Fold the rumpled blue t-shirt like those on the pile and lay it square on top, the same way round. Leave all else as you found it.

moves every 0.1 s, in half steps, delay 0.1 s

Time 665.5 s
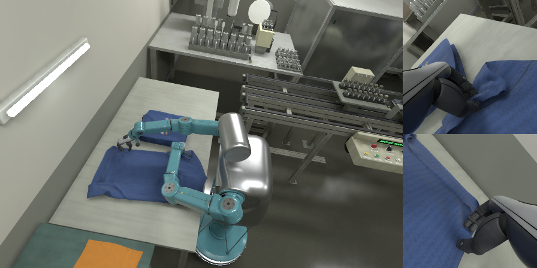C547 R410799476501600500400501501024t515526625i521565626m504565626e505741485 L502798474500600500488500401007t515466625i521445626m504444625e494751378

Rt500507500i500494500m500494500 Lt500494500i500507499m500505500
Rt500507500i500494500m500494500 Lt500494499i500507498m500505499
Rt500507500i500494500m500495500 Lt500492499m500506499
Rt500509499i500494500m500494500 Lt500497499i500503499m500506499
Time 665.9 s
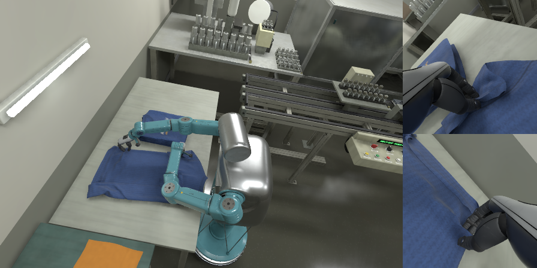C547 R410799476501600500400501501013t515531626i521558626m505558626e505741485 L502798474500600500488500401002t515465626i522449626m504447626e494751378

Rt500509499i500494500m500494500 Lt500495498m500501499
R498504501t500509499i500493500m500494500 Lt501483495i499509497m500505497
Rt500503499i500492499m500494500 Lt502473490i498516493m501508495
Ri500492498m500494499 Lt503467485i497521490m501511494
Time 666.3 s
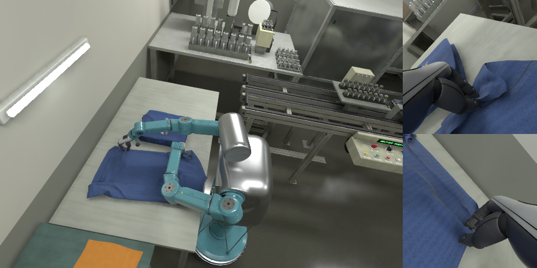C547 R410799476501600500400501501004t515533626i522553626m504552626e505741485 L502798474500600500488500401000t515463625i521449626m504448626e494751378

Rt501512497i499493498m500497498
Rt502523493i498488495m500496497
Rt503533487i497482491m500493495
Rt504536485i498479490m500491495
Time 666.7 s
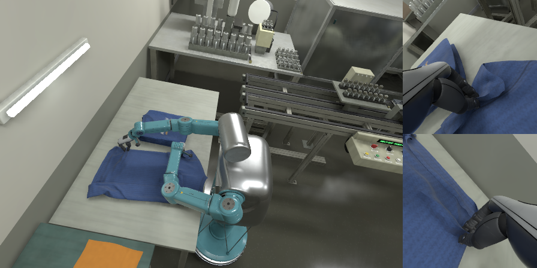C547 R410799476501600500400501501001t515534626i521551626m504551625e505741485 L502798474500600500488500401000t515463625i521450626m504449625e494751378

hold
Ri497479490
Rt504534485m502491495
hold
hold
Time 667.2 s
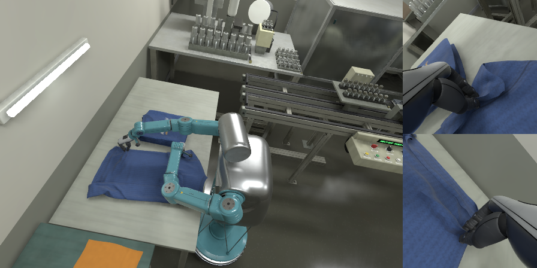C547 R410799476501600500400501501001t515535626i521551626m503551625e505741485 L502798474500600500488500401000t515463625i521450626m504449625e494751378

hold
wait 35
R500496500 L500492500
R502488499 L499476498
R502478499 L500460496t504469486e485470495
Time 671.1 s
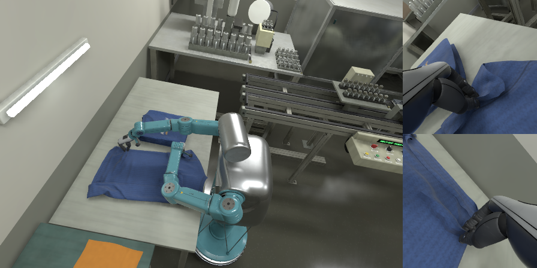C547 R410798476501600500400501501001t515535626i521551626m503551625e505740486 L502797474500600500488500401000t515462625i521450626m504450625e494750378

R501472495 L500452493e480456493
R504470491501500502500 L498450489500498500500e481456491
R504472491 L497452488e484456489
R503476489 L497454483500498500500e484454484
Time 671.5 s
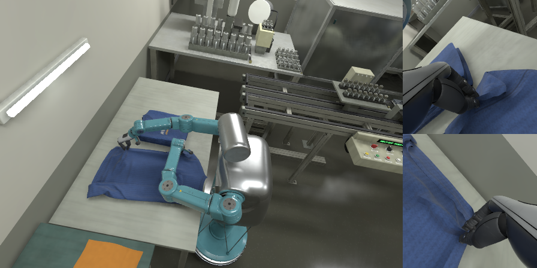C547 R411793475500600500400500501001t515535626i521551626m503551625e506738490 L501787472500600500489500401000t515462625i521450626m504450625e490740376

R502478485 L497458479500496500500e483460480
R502478480500498500500 L494460471499496498500
R501478478 L495460468499496498500
R500480477500498500500 L496466465500496500500e485472467
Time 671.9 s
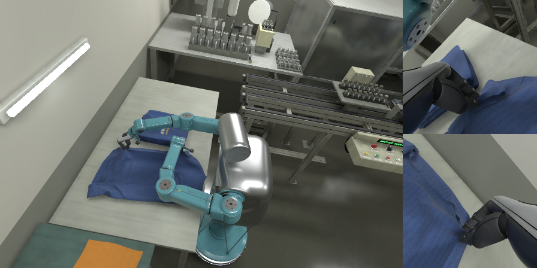C547 R411788471500600500400500500001t515535626i521551626m503551625e506736491 L500778467500600500492500400000t515462625i521450626m504450625e486734371

R502486476 L496472465500496500500e487470466
R502490480 L494478471
R501492486 L497484479
R500496493
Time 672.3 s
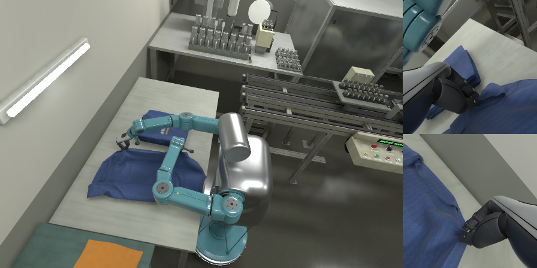C547 R412785467500600501400500500001t515535626i521551626m503551625e505735489 L499773460500600500494500400000t515462625i521450626m504450625e484729365

L500498496
hold
hold
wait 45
R499494491 L499508498500498500500
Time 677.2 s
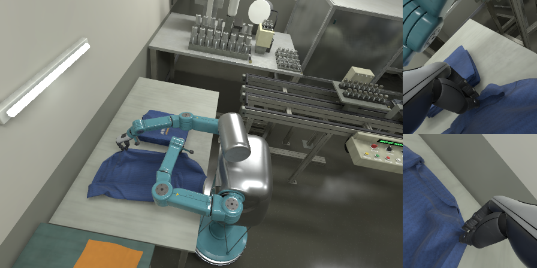C547 R412785466500600500400500500001t515535626i521551626m503551625e505735489 L499772459500600500494500400000t515462625i521450626m504450625e484729364

R500488481 L499518494
R499484470498498501500 L500526488
R497484464 L500528484
R496488463 L498528480
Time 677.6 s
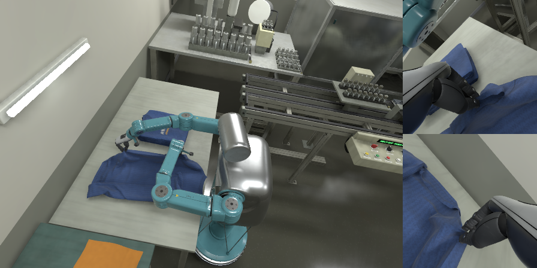C547 R411782461500600500400500499001t515535626i521551626m503551625e504734487 L499777457500600500495500400000t515462625i521450626m504450625e484732362

R498494462 L497526479
R499502463 L498522473500498500500
R498508462499498498500 L497518467
R496512463 L496516463499496498500
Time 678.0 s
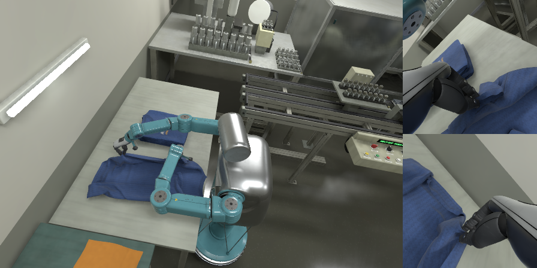C547 R411782453500600499400500498001t515535626i521551626m503551625e503734481 L499782452500600500496500400000t515462625i521450626m504451624e483735356

R496516463500498500500 L495516461499496498500
R498520466 L496518463500496500500
R498520469501498502500 L498520466500496500500
R496522470 L498522469500496500500
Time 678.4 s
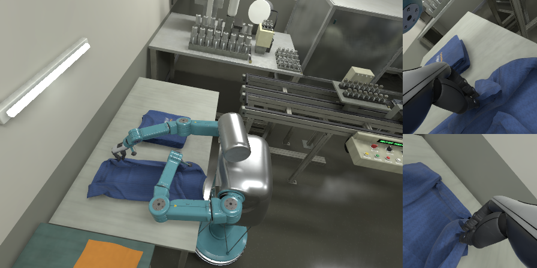C547 R410785445500600500400500497001t515535626i521551626m503551625e502735475 L498785444500600500499500400000t514462625i521450626m504451624e483737348

R495526473500498500500 L496524470500496500500
R495528475 L497524472500494500500e503506473
R497526479500498500500 L497522476
R498522485e500498477 L498518485500498500500
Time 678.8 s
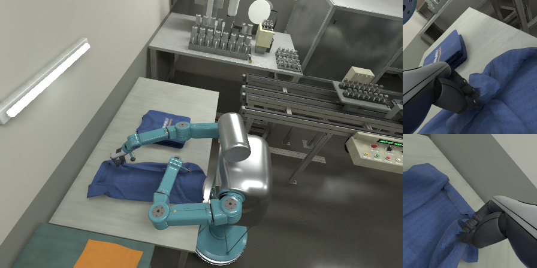C547 R410791440500600500400500496001t515535626i521551626m503551625e502737467 L497790438500600500502500400000t514462625i521450626m504450624e484739342

R498518489e499496482 L498514489499498498500
L500508493
hold
hold
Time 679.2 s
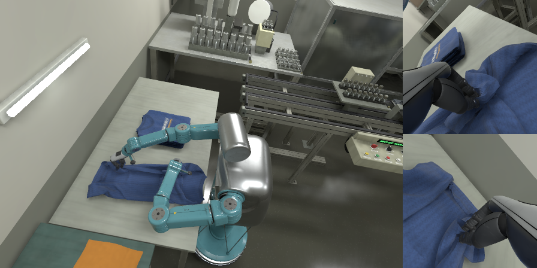C547 R409793439500600500400500495001t515535626i521551626m503551625e501736465 L497792436501600500503500400000t514462625i521450626m504450624e484741340

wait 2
R500504500 L499504498
R500508500 L498508497
R499512498 L497512495
R497512499 L499510494
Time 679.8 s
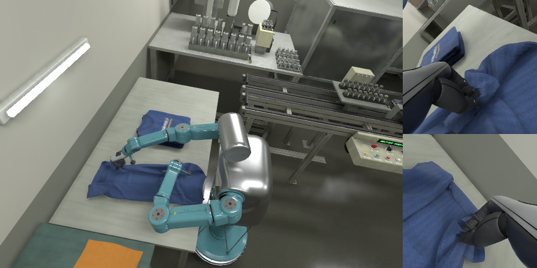C547 R409794439500600500400500495001t515535626i521551626m503551625e502737464 L497793436501600500503500400000t514462625i521450626m504450624e484741340

L500506496
R500502500
hold
hold
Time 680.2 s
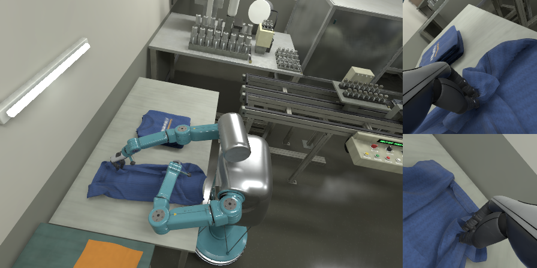C547 R409795439500600500400500496001t515535626i521551626m503551625e502737463 L497794435501600500503500400000t514462625i521450626m504450624e484742339

hold
Li497520490m500508496
Rt502523490i499488494m501498497 Lt503479491i499511495m500502498
Rt501502497i500506499m501511500 Lt501498497i499495499m500490500
Rt500488499i499518501m501519501 Lt500512500i500485500m501485501
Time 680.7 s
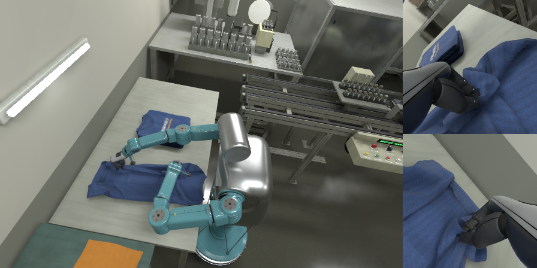C547 R409795439500600500400500496002t515536625i522552626m503553625e502737463 L497794435501600500503500400000t515461624i523449626m504450624e484742339

Rt500484500i499520500m501515500 Lt500515501i499483500m501486501
Rt500483500i499517499m500512500 Lt500515501i499485500m500488501
Rt500493500i500507499 Lt500506500i499494499m500494500
Rt500499500i500502500m500503500 Li500499500
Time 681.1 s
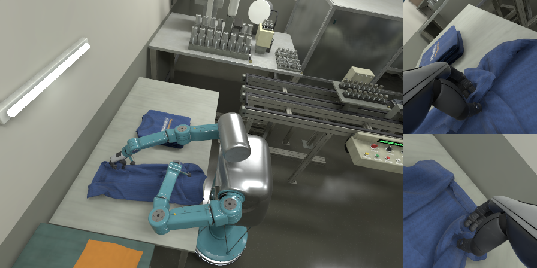C547 R409795439500600500400500496036t515521624i521572625m504571625e502737463 L497794435501600500503500400028t515475624i521431625m504433625e484742339

hold
hold
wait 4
R501484502500498500500 L499488498501498502500
R502468503500496500500 L499474498501496502500
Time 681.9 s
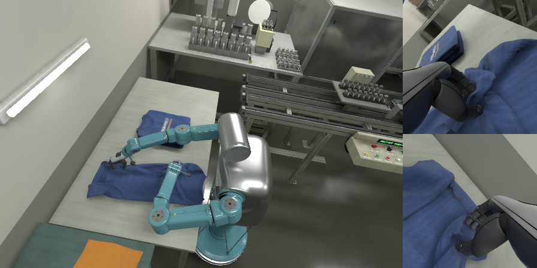C547 R409795438500600500400500495036t515521624i521572625m504573625e502737464 L497794435501600500503500400029t515475624i521431626m504432625e484741339

R501460509500494500500 L501464497499494503500
R503462512500490500500 L500464496498492501500
R504468526500486500500 L500466496500488500500
R505478536500484500500 L500470496500486500500
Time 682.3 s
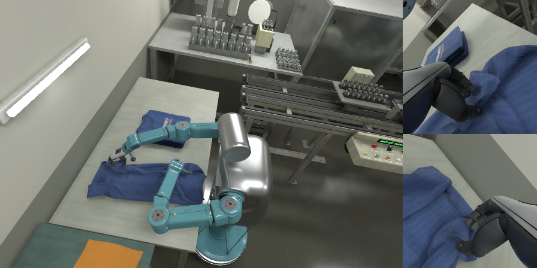C547 R410787441500600500401500489036t515521624i521572625m504573625e501734472 L497787434499600500508500400029t515475624i521431626m504432625e484738339

R506486545500484500500 L502476496500486500500
R508490549500486500500 L501482497500486500500
R508494544499490498500 L501488497500490500500
R506498534499492498500 L501494497500494500500
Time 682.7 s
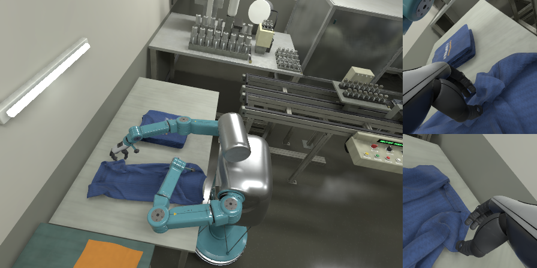C547 R411784450499600500402499479036t515521624i521572625m504573625e503734482 L497782434499600500519500402029t515475624i521431626m504432625e483736338

R503500517 L501496497500496500500
hold
L500500500
hold
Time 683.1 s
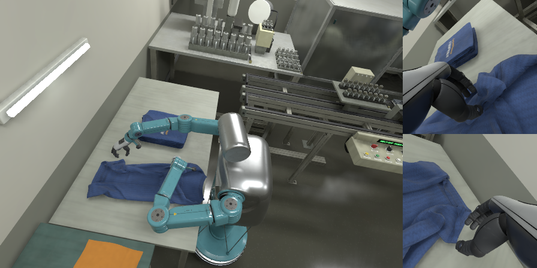C547 R412784453500600500403500476036t515521624i521572625m504573625e503735483 L497782433499600500521500402029t515475624i521431626m504432625e483736338

L500500500500498500500t500503500i500497500m500497500
R497502499 L500500500500490500500t500505500i500494500m500494500
R496504498 L499500503500482500500t500505500
R496506498 L500500504500472500500
R496508498500502500500 L500500504500464500500
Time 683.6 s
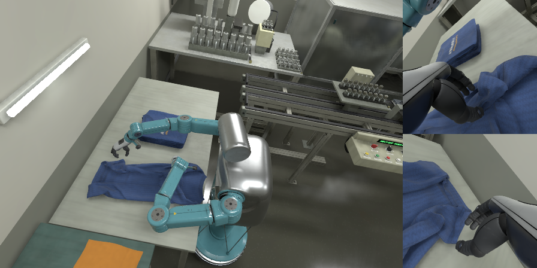C547 R411785453500600500403500476036t515521624i521572625m504573625e503735482 L497782434499600500533500406039t515480624i521426626m504426625e483737340

R495508496 L499500505500462500500e499502526
R495510496 L499500505500462500500
R498510497 L500500504500460500500
R498510497500502500500 L500502504499460498500
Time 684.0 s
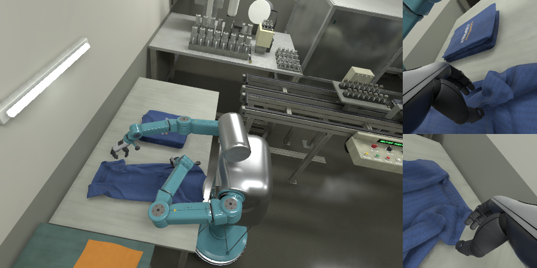C547 R410787452500600500403500477036t515521624i521572625m504573625e502735479 L497782435500600500558500419040t515480624i521426626m504426625e483738346

R496510498 L498500504500462500500
R496512498 L499500503500462500500
R497512499501502502500 L500502504500462500500
R499512498 L500502504498462501500e504502542
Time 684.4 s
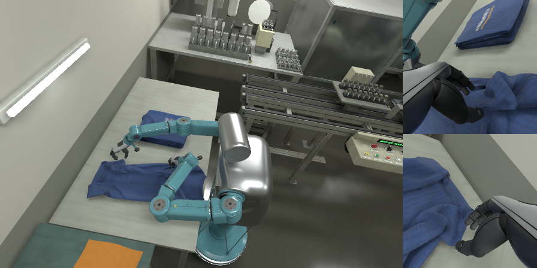C547 R410789452500600500402500478036t515521624i521572625m504573625e502736477 L496782435501600501579500439040t515480624i521426626m504426625e484741353

R498512501 L499504503498462501500
R498512501 L499506503500460500500
R497514499500502500500 L499508503500460500500e505490539
R499514498 L500508504498462501500e501468541
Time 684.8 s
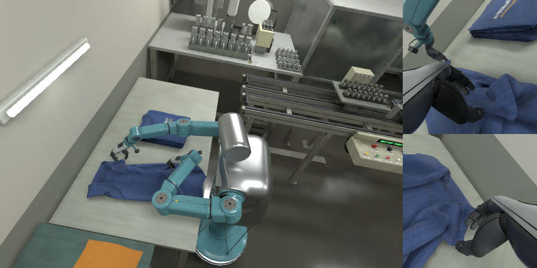C547 R409792452500600500402500479036t515521624i521572625m504573625e502737476 L496783436501600500593500464040t515480624i521426626m504426625e485741362

R500512500 L499508503498466501500e502466538
R500512500 L499508503500468500500e505486532
R500510500 L498506501500474500500
R499506498500502500500 L500504500500482500500
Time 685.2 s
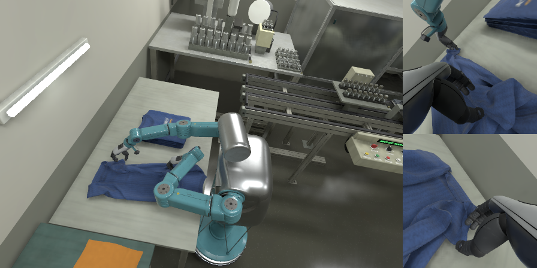C547 R409794452500600500402500479036t515521624i521572625m504573625e502738475 L496785436500600500599500487040t515480624i521426626m504426625e486737368

L501502502
R500502500
hold
hold
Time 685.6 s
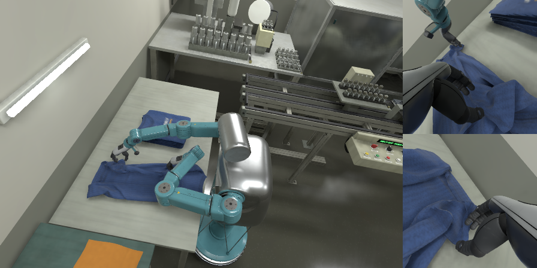C547 R409795452500600500402500480036t515521624i521572625m504573625e502738474 L496785437500600500600500490040t515480624i521426626m504426625e487738369

hold
R495500496500506500500t500502500i500498500m500498500 L499516503500498500500
R493502492501512502500t500505500i500497500m500499500 L500530504
R495504491499514503500t500502500i500498500m500498500 L500538504500498500500
R497506495499514503500 L500536504500498500500
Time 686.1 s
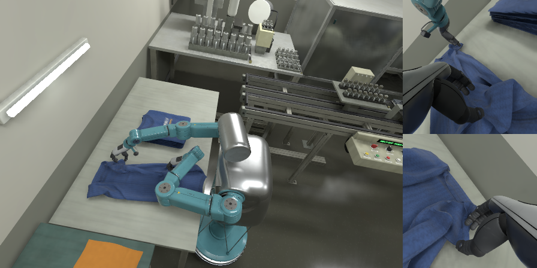C547 R408795451499600500401499486032t515524624i521570625m504571625e502738472 L496789437500600500600500491040t515480624i521426626m504426625e487740370

R499512498499512503500 L502536503500498500500
R501518497499508503500 L501534502
L500522500e506520499
R500504500 L500508500
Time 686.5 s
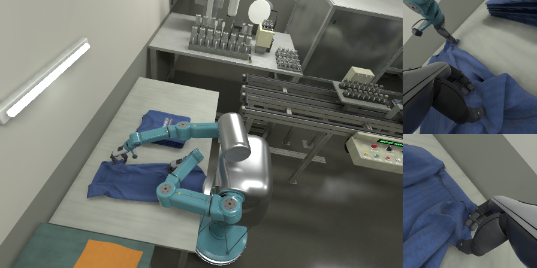C547 R408798450497600500400497493031t515524624i521570625m504570625e503740473 L496796438500600500600500492040t515480624i521426626m504426625e489745370

hold
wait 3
R500500500 L500502500
R500502500 Lt501501501
R500504500 L500502500
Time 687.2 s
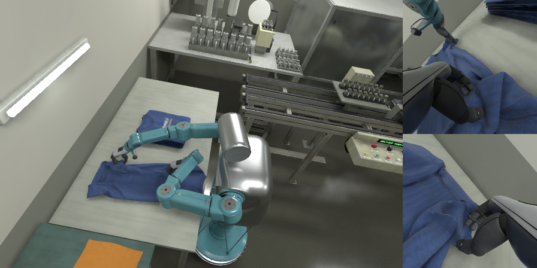C547 R408798450497600500400497493031t515524624i521570625m504570625e503740472 L496797438500600500600500492040t515480624i521426626m504426625e489745370

R500504500 L500502500
R500504500
R500504500 L500502500m500499501
R500504500 L500502500
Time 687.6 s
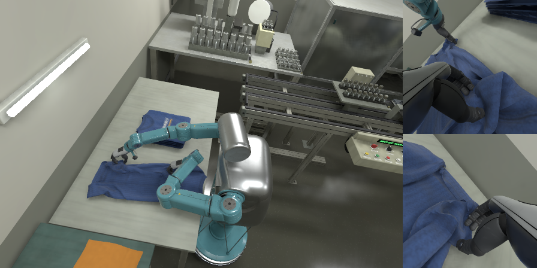C547 R408799450497600500400497493031t515524624i521570625m504570625e503740472 L496797438500600500600500492040t515481625i521426626m504426625e489745370

R498504501
R498504501 L500502500t500500499
R500504500
hold
